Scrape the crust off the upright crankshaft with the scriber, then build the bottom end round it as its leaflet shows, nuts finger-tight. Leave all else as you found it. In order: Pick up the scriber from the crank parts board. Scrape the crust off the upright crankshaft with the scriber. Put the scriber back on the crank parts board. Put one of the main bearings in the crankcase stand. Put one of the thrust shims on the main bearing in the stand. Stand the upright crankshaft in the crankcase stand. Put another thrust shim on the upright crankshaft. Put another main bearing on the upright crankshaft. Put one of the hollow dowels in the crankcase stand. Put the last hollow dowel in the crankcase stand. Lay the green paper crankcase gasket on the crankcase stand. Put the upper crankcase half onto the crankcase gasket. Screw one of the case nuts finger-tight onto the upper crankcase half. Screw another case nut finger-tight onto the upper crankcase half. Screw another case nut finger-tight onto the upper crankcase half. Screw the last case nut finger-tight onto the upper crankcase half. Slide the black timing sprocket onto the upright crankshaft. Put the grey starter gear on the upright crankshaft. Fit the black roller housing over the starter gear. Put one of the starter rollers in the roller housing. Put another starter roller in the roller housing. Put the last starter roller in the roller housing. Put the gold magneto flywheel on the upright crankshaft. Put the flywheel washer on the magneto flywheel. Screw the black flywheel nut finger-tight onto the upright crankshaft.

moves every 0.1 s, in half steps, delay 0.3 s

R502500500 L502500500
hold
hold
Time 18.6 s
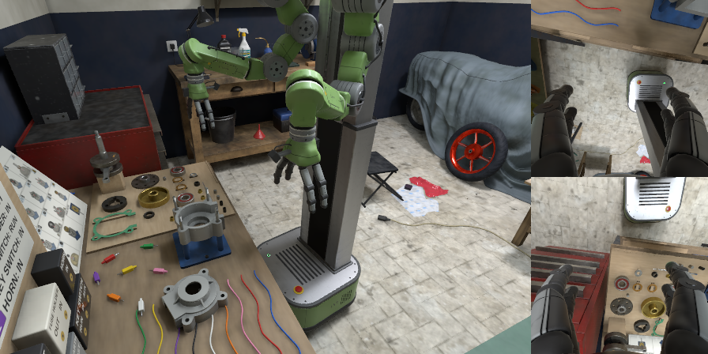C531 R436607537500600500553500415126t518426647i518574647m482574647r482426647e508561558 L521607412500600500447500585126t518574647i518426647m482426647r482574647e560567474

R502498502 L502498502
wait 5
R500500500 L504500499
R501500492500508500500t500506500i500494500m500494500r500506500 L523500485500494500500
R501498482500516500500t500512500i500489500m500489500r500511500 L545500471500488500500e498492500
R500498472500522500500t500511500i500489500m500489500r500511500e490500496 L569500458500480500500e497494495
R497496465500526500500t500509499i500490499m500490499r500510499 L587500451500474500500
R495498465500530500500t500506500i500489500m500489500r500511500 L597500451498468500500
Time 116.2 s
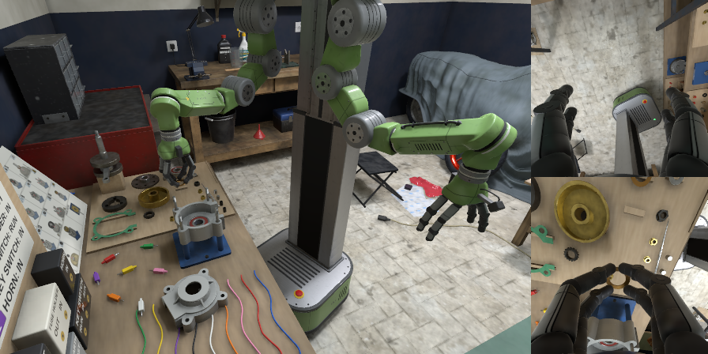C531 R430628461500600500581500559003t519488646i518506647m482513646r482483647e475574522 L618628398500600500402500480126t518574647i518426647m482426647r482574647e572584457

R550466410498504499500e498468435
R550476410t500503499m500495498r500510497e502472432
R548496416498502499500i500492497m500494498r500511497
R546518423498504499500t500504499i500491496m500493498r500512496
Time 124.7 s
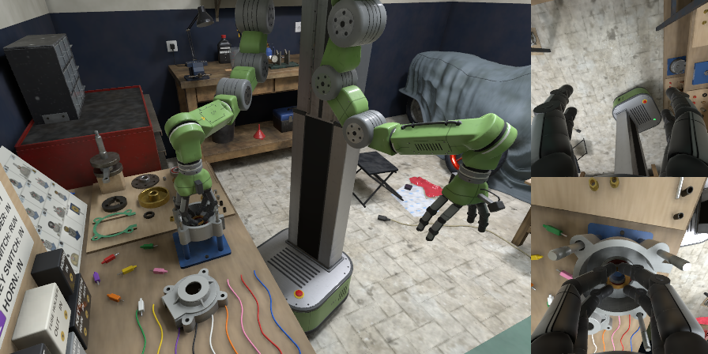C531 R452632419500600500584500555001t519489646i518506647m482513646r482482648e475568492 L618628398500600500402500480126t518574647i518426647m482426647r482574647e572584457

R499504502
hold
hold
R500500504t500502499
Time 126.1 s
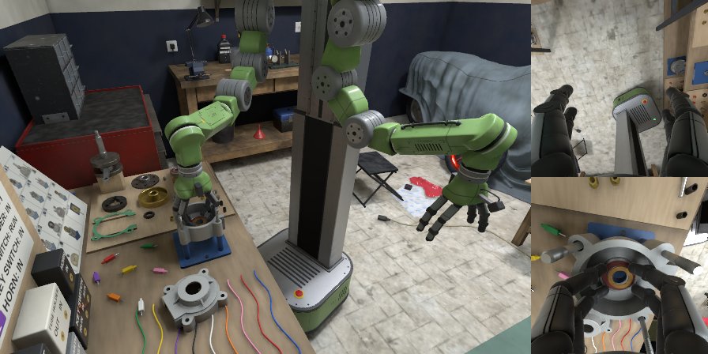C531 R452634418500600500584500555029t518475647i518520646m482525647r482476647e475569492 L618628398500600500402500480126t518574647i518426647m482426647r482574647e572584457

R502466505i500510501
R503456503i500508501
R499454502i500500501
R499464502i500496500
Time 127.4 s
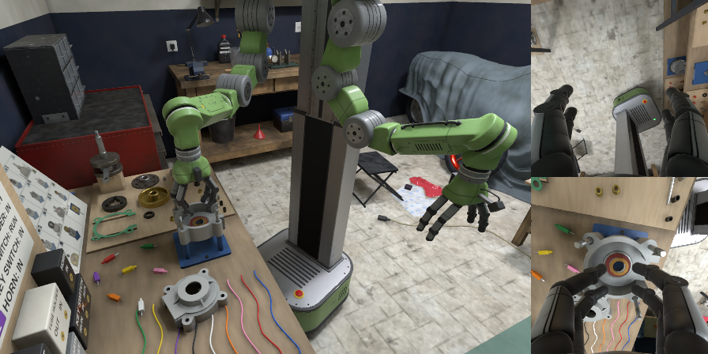C531 R452623419500600500580500560035t518475647i518526647m482525647r482475647e475565492 L618628398500600500402500480126t518574647i518426647m482426647r482574647e572584457

R499500502498434499500e499488502
R499500504499434502500
R500500504499434502500
R500500504500432500500
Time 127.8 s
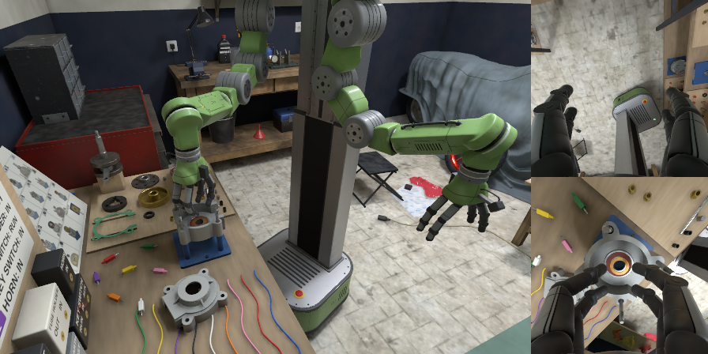C531 R452623418500600500543500590035t518475647i518526647m482525647r482475647e475563492 L618628398500600500402500480126t518574647i518426647m482426647r482574647e572585457

R501498503498434499500
R499496502498434499500
R499498504500438500500
R499496504500460500500
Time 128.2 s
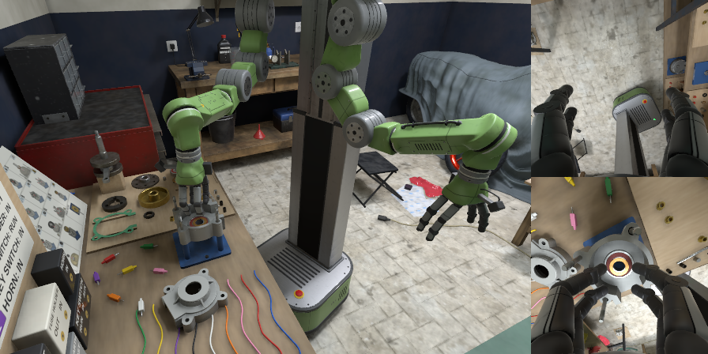C531 R452623418500600500496500600035t518475647i518526647m482525647r482475647e475561492 L618628398500600500402500480126t518574647i518426647m482426647r482574647e572584457

hold
hold
hold
Rt500503501i500499500m500499501r500501501
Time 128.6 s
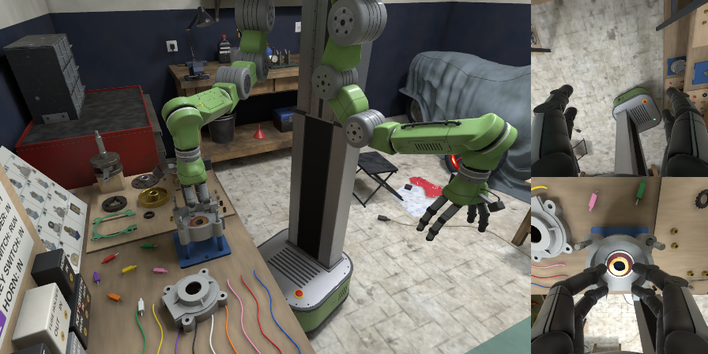C531 R452623418500600500457500590035t518475647i518526647m482525647r482475647e475559492 L618628398500600500402500480126t518574647i518426647m482426647r482574647e572584457

Rt500516502i500500504m500500505r500505503
Rt500537499i500489507m500490507r500505508
Rt500553488i500485507m500485507r500513507
Rt500547482i500484504m500484504
Rm500489501
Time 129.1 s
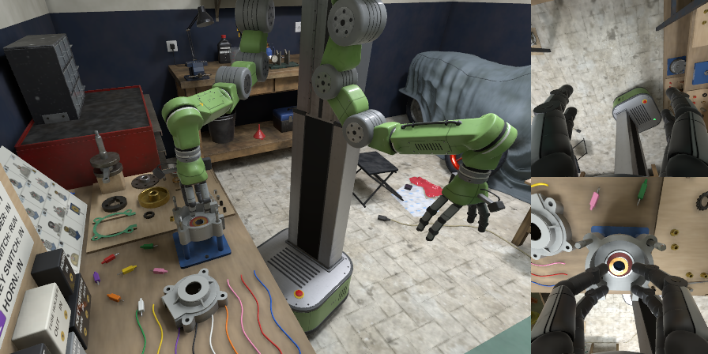C531 R452623418500600500456500590029t518481648i518526648m482526649r482476648e475559492 L618628398500600500402500480126t518574647i518426647m482426647r482574647e572584457

Rr500505500
Rt500512492i500486498m500496498r500503499
Rt495508495i500472489m500495492r500511490
Rt489494500i500474474m500496477r500506477
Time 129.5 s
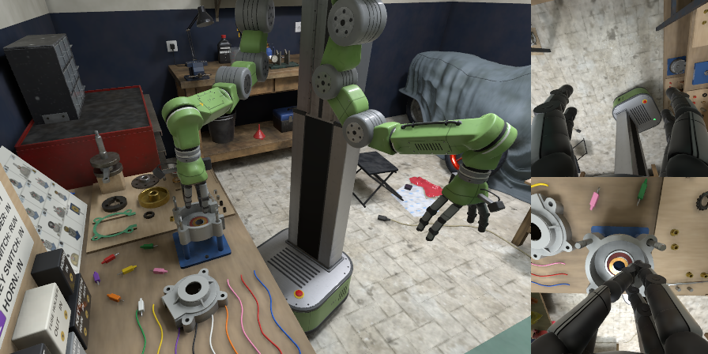C531 R452623418500600500456500590000t518521645i518530658m482512656r482487655e475559492 L618628398500600500402500480126t518574647i518426647m482426647r482574647e572584457

Rt487483503i500480457m500501461r500498461
Rt488482502i500484456m500505461r500496465
Rt495489502i500495470m500504478r500497476
Rt496495499i500503492m500504490r500497491
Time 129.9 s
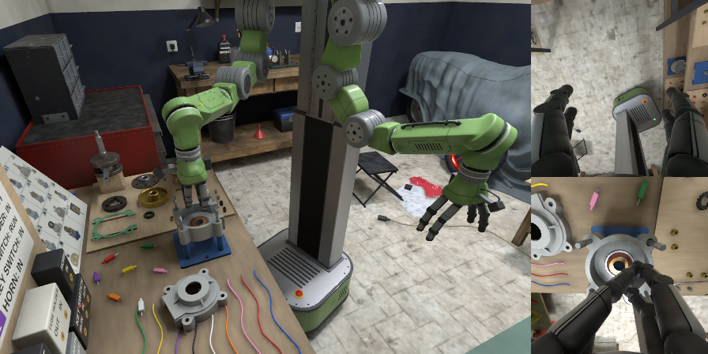C531 R452623418500600500456500590000t513520645i518526653m482506647r482494646e475559492 L618628398500600500402500480126t518574647i518426647m482426647r482574647e572584457

Rt498497499i500502497r500497497
Rm500501497r500498498
R502508501i500501498m500501499r500499499
R503522499
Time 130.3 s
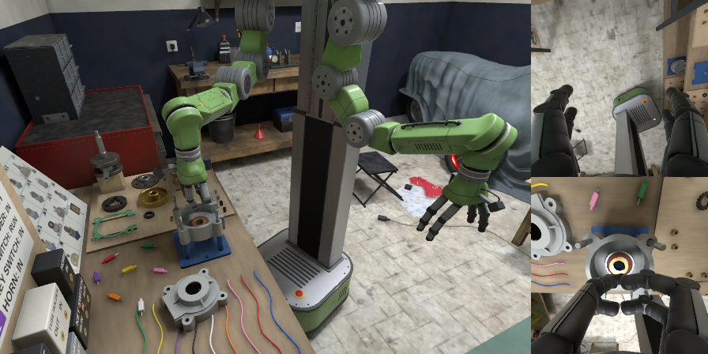C531 R452623418500600500456500590000t501503647i518510610m482510611r482491610e475559492 L618628398500600500402500480126t518574647i518426647m482426647r482574647e572584457

R503536497
R503540499
R501538503
R499532504
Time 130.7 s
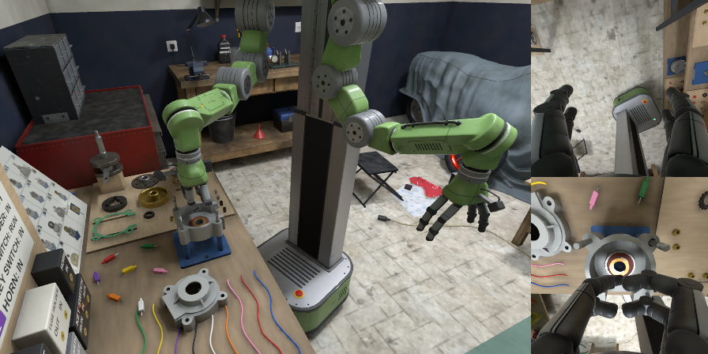C531 R452625418500600500456500590000t500501646i518511608m482511608r482489608e475560492 L618628398500600500402500480126t518574647i518426647m482426647r482574647e572584457

R499524504
R499518504
R499512502
R497506503
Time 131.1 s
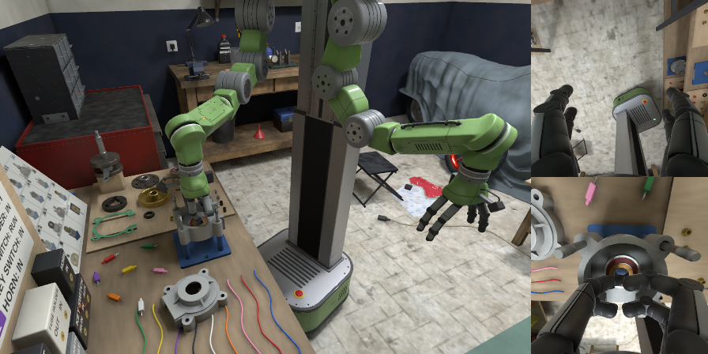C531 R452633417500600500456500590000t500500646i518511608m482511609r482489608e475563491 L618628398500600500402500480126t518574647i518426647m482426647r482574647e572584457

R495500502
R494498504
R496498505
R495498502
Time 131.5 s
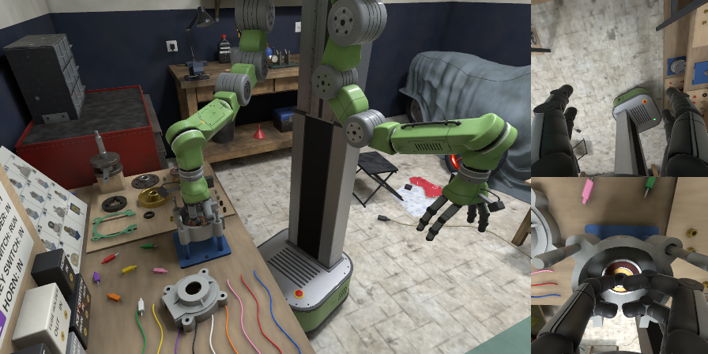C531 R452636417500600500456500590000t500501646i518511608m482511609r482489608e475564491 L618628398500600500402500480126t518574647i518426647m482426647r482574647e572584457

hold
hold
R501496503
R503494503
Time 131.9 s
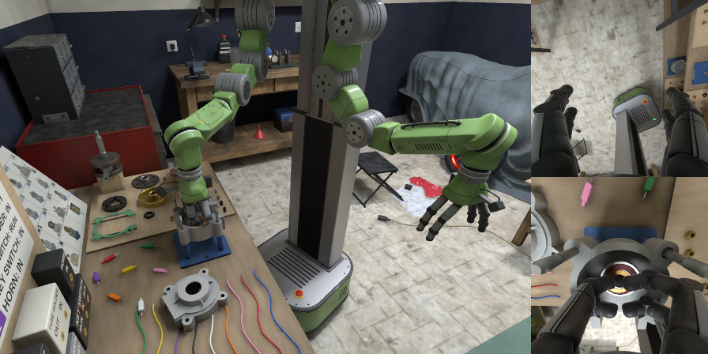C531 R451636418500600500456500590000t500501646i518511608m482511609r482489608e475564491 L618628398500600500402500480126t518574647i518426647m482426647r482574647e572584457

R505494504
R505494504
R503490503
R501482503
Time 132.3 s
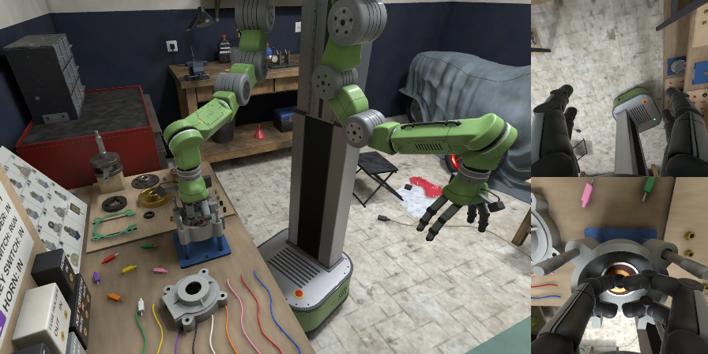C531 R451636418500600500456500590000t500501646i518511608m482511609r482489608e475564491 L618628398500600500402500480126t518574647i518426647m482426647r482574647e572584457

R501470503
R501460503
R501456503
R501458503
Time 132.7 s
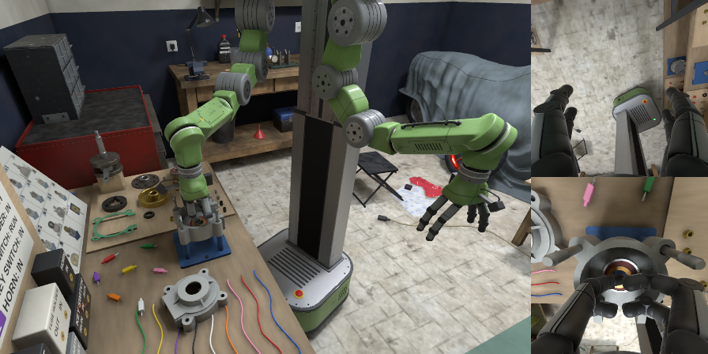C531 R452634418500600500456500590000t500501646i518511608m482511609r482489608e475563491 L618628398500600500402500480126t518574647i518426647m482426647r482574647e572584457

R501470503e499478497 Le501502498
R499484504
hold
hold
